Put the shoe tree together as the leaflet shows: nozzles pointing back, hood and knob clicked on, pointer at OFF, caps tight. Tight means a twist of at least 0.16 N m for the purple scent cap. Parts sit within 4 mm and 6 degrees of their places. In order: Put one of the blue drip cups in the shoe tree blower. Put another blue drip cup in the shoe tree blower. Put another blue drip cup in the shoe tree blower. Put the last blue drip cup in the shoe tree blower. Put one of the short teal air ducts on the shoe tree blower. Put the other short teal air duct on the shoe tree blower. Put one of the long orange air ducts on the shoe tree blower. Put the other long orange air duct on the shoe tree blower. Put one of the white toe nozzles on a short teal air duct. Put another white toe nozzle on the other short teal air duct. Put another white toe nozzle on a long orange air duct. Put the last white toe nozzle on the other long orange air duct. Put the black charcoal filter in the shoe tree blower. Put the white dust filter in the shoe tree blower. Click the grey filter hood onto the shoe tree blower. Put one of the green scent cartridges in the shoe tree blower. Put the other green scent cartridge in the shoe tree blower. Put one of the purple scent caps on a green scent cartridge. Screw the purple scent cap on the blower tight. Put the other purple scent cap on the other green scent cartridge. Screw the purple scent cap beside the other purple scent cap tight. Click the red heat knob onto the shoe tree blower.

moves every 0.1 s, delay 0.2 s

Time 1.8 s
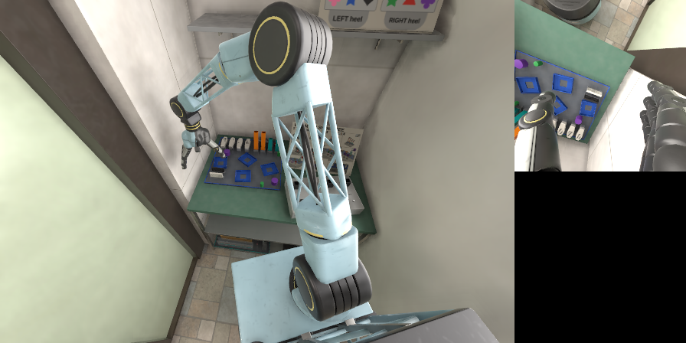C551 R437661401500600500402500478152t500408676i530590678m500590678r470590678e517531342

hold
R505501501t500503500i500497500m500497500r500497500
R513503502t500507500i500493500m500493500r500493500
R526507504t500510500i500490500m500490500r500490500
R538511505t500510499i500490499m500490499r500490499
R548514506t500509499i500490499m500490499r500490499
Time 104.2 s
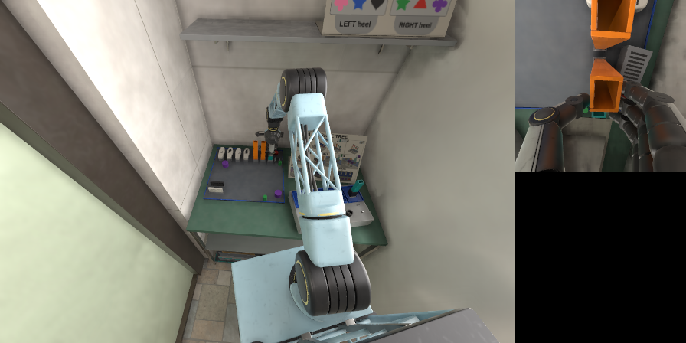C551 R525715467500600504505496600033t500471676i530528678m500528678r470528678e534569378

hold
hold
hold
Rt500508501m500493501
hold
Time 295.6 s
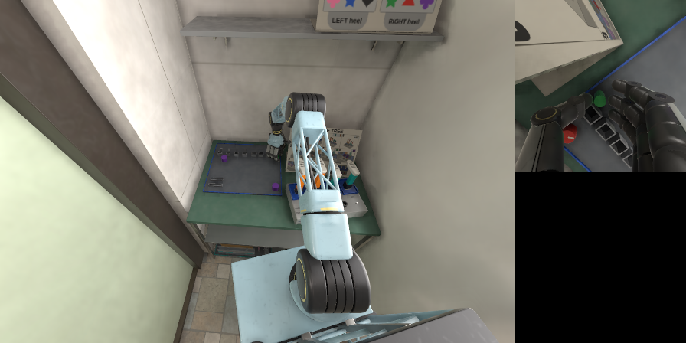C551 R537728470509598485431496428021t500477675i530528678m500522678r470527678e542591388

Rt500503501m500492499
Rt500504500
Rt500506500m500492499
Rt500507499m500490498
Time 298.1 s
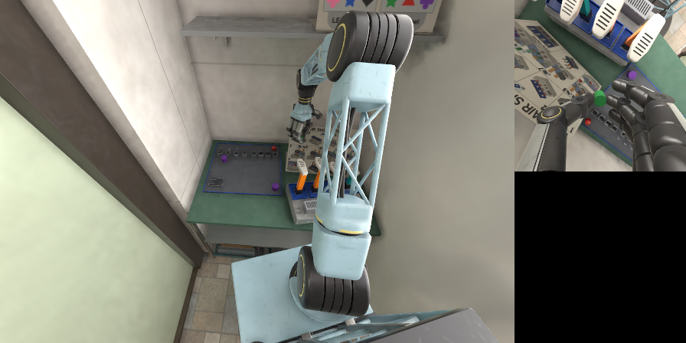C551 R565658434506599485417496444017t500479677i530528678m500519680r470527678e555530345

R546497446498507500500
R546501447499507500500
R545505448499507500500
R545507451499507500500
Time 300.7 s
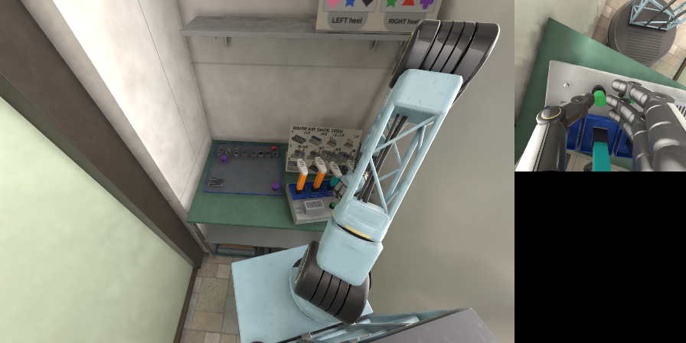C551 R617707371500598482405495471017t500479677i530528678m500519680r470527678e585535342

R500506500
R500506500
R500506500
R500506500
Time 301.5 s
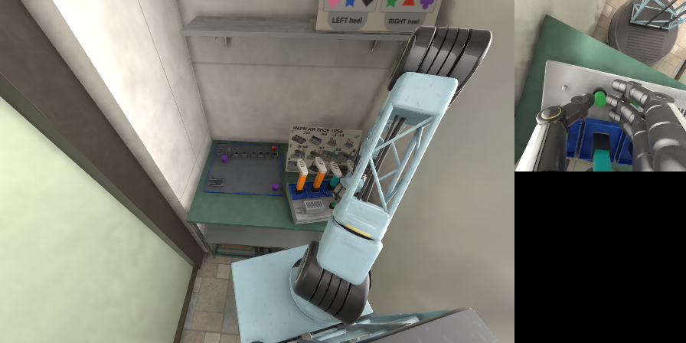C551 R618711371500598482405495471017t500479677i530528678m500519680r470527678e587538344

hold
R500500500t500500498m500497498
Rt500501497
Rt500501496
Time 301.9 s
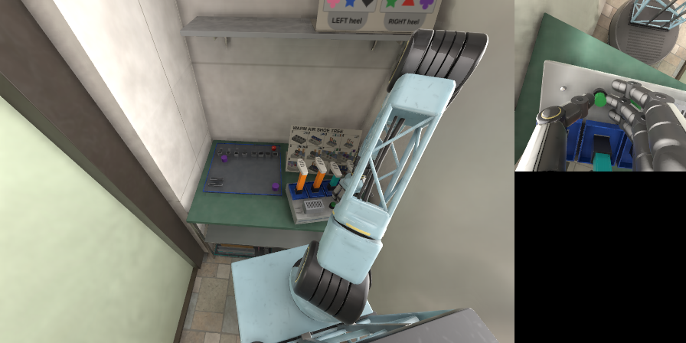C551 R618712371500598482405495471017t500479677i530528678m500519680r470527678e587539345

Rt500503496m500494497
Rt500504497m500492496
Rt500505500m500490496
R500500500t500503500m500494498
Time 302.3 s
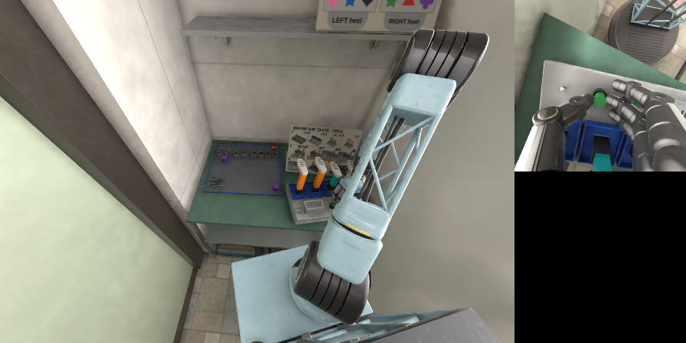C551 R618712371500598482405495471018t500478674i530528678m500519678r470527678e587539345

R499499500t500501500m500499500
Rt500500499i500501500m500501501r500501500
Rt500499499m500501500
Rt500499499i500502500m500501500r500502500
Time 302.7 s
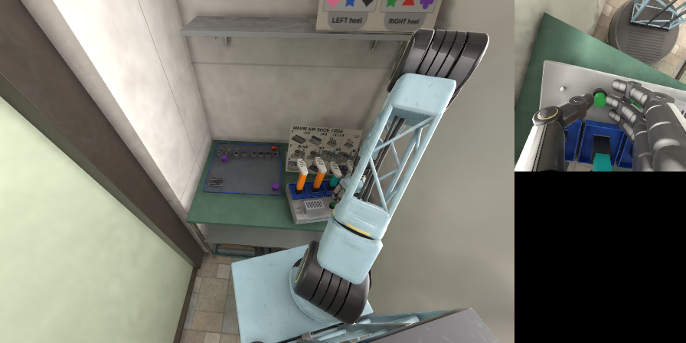C551 R618712371500598482405495471019t500478675i530528678m500520678r470527678e587539345

Rt500498500i500502500m500502500r500502500
hold
Ri500499500r500499500
Rt500497501m500503500
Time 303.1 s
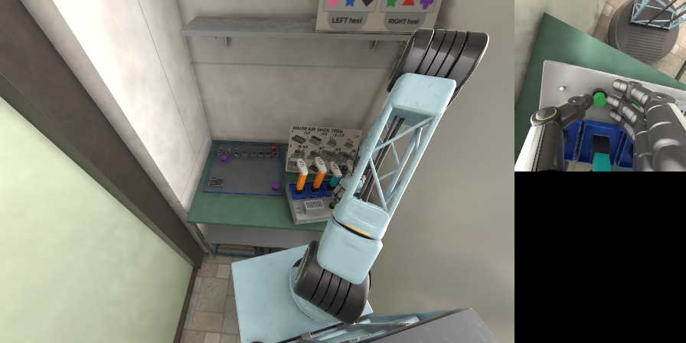C551 R617712371500598482405495471021t500476674i530529678m500521679r470529678e587539345

R500498500t500495501m500506499
R501489500t500492501i500503500m500509499r500503500
R502477501t500489501i500507500m500511499r500507500
R501460500t500489501i500509500m500510500r500509500
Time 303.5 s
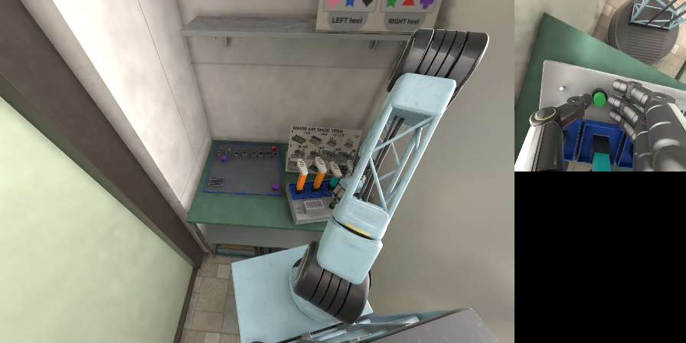C551 R617712371500598482405495471027t500474675i530529678m500524678r470528678e587539345

R500446499i500506500r500506500
R498434499
R496429500
R494429504499502500500
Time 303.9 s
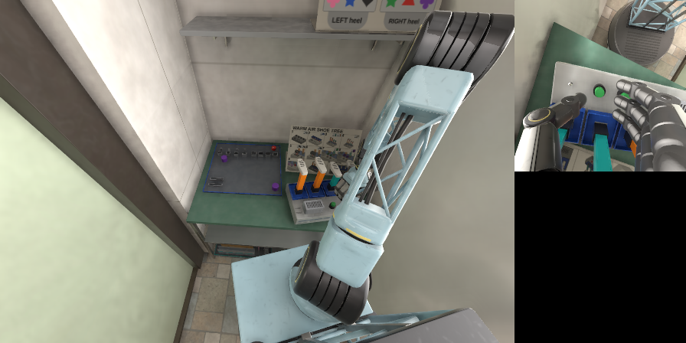C551 R618694371501598483405495471051t500462676i530537678m500536678r470537678e580526331

R492433510499505500500
R483443524500507501500
R472457538500510501500
R464477548500512501500
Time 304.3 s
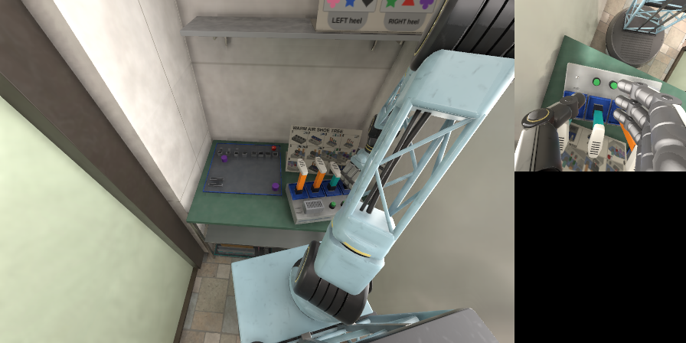C551 R615666373500599483403496474052t500461676i530537678m500537678r470537678e570515316

R461495553500513500500e487509526
R459505553501514500500
R456507553501515500500
R456507551502515500500
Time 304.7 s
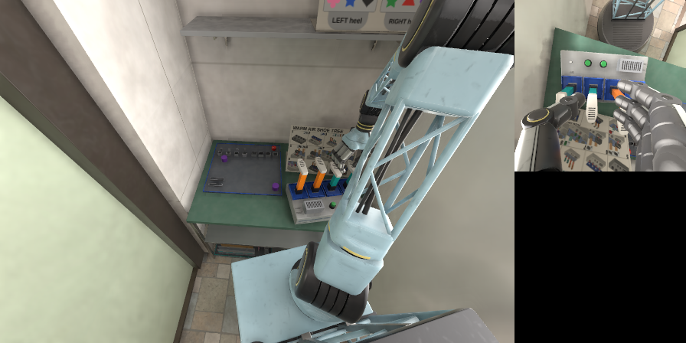C551 R601658392497599484401496491052t500461676i530537678m500537678r470537678e564518323

R457507551502514500500
R458508552502514500500
R457508553502514500500
R456508554502514500500
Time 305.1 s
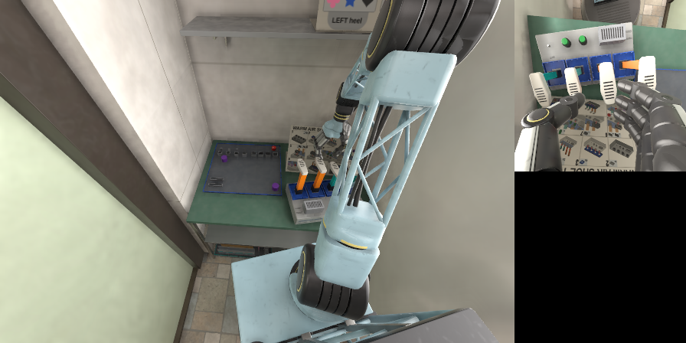C551 R586660410495599486400496509052t500461676i530537678m500537678r470537678e561522332

R456508554502514500500
R455507554502514500500
R454506555503514500500
R455507554503514500500e475526531
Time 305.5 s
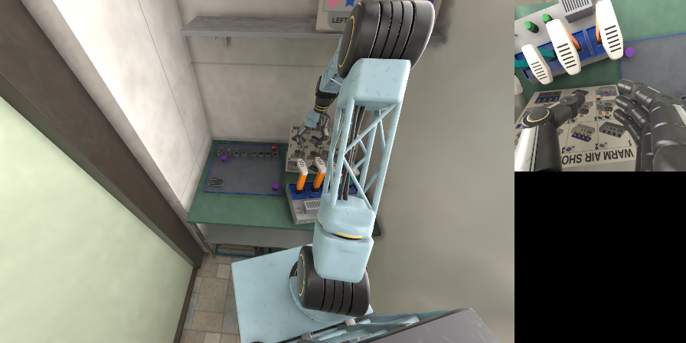C551 R566664435493599489405497531052t500461676i530537678m500537678r470537678e553533349

R456509552502514499500e474529531
R455512552502514499500e474533531
R452516549502514499500
R452526531502514500500
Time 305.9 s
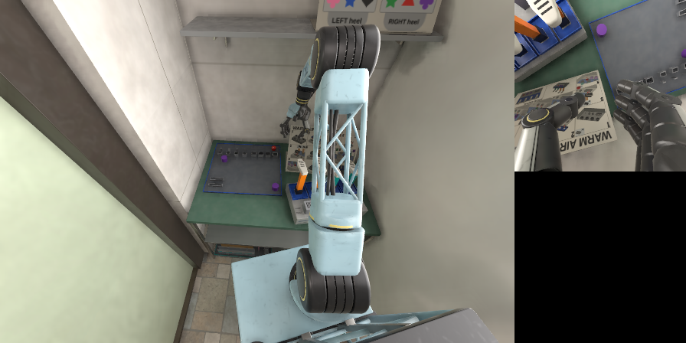C551 R548667456492599492413497549052t500461676i530537678m500537678r470537678e543545362

R454538509502514499500
R468543479503514499500
R482543457503514499500
R497539444502515499500
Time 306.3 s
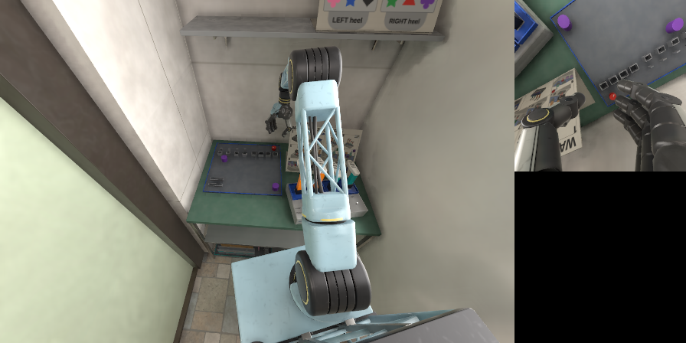C551 R532676467492600494422498563052t500461676i530537678m500537678r470537678e535553368

R503536441501515499500
R505535441501514499500
R506534440501513499500e494486486
R506533438500512499500e494489489
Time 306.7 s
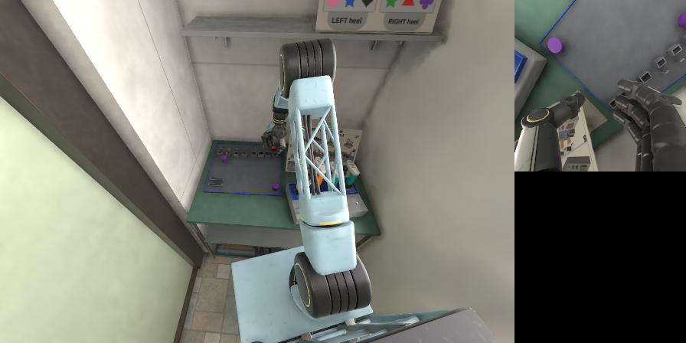C551 R527694445493600499439497579052t500461676i530537678m500537678r470537678e530545360

R505533439500510499500e497492492
R505535442500507499500e502498498
R504536449499505500500e505504505
R501535466499503500500
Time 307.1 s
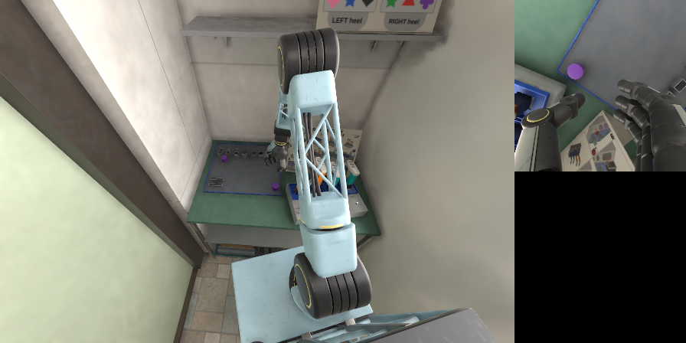C551 R529706423494600501451496587052t500461676i530537678m500537678r470537678e528542357

R499530483
R499519495
R500507499
hold
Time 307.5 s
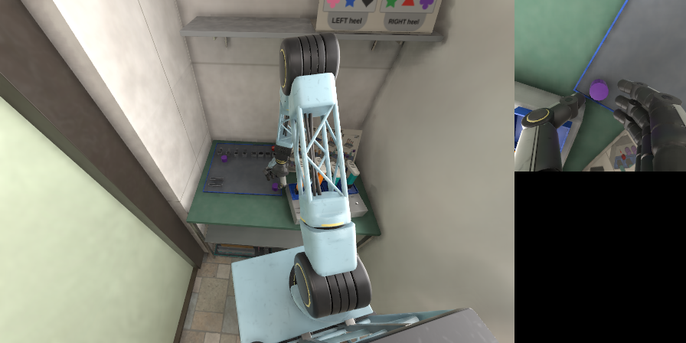C551 R530721408495600501455497589052t500461676i530537678m500537678r470537678e530546362

hold
hold
R500501500
R501503501
R501505502
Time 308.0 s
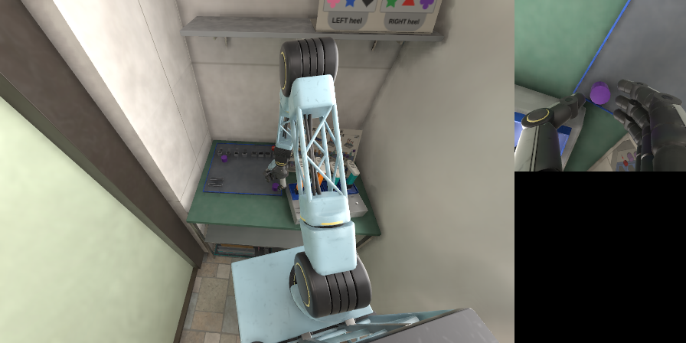C551 R530722408495600501455497589052t500461676i530537678m500537678r470537678e530547362

R501506502
R500505501
R500506500
R500506500
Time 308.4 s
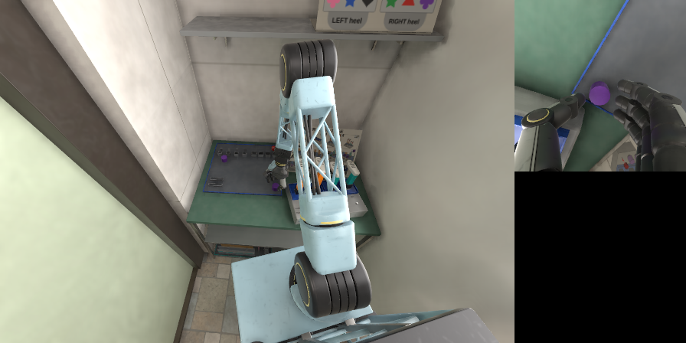C551 R530724409495600500455497589052t500461676i530537678m500537678r470537678e531548364

R500507500
R499506500
R499506500
R500505500
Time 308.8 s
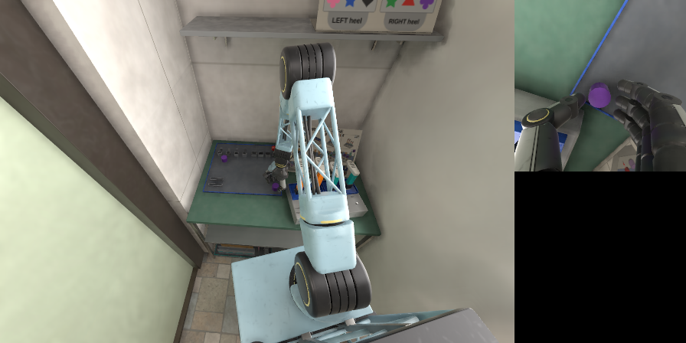C551 R530727409495600500455497589052t500461676i530537678m500537678r470537678e531550365

R500503500
R500501500
hold
hold
